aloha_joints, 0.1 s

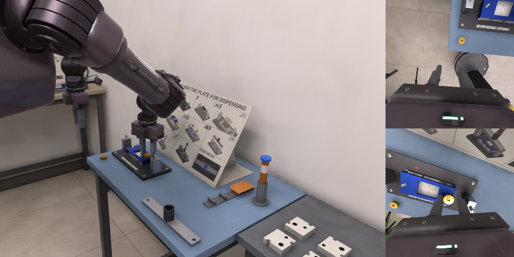R joints 51 10 -57 55 -83 -44 122, 531 -66 59, 0 0 -100, -4 -100 0, 33. L joints 103 37 -127 102 -59 4 128, 466 191 152, 0 0 -100, -42 -91 0, 40. Torso joints 889. Base. Camera -319 -656 565, 84 41 -36, 45 -89 4
[1.792, 0.640, -2.223, 1.775, -1.029, 0.070, 2.239, 0.36, 0.899, 0.182, -0.998, 0.955, -1.440, -0.761, 2.126, 0.30, 0.889, 0.000, 0.000, 0.000]

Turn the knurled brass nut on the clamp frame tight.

[1.792, 0.640, -2.223, 1.775, -1.029, 0.070, 2.239, 0.36, 0.934, 0.192, -1.074, 0.957, -1.426, -0.693, 1.754, 0.30, 0.889, 0.000, 0.000, 0.000]
